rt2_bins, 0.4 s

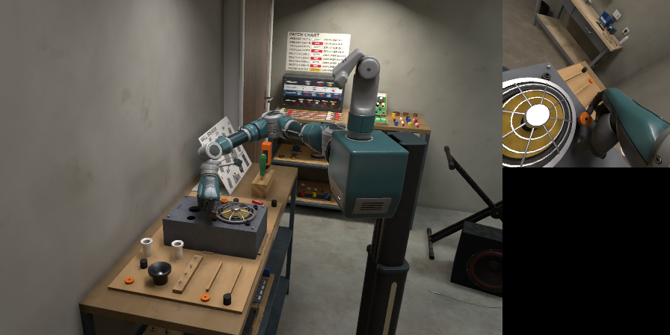R 480 -172 142, 5 0 -100, -3 100 0, 12, tips 17 28 107, 18 64 108, 7 45 63, -10 42 56, -22 42 51. Base. Camera 469 1100 836, -9 -92 -37, -100 8 2

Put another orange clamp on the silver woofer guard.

0 127 128 122 128 128 128 255 128 128 128 128 128 128 128 128 128 128 128 128 128 128 128 128 128 128
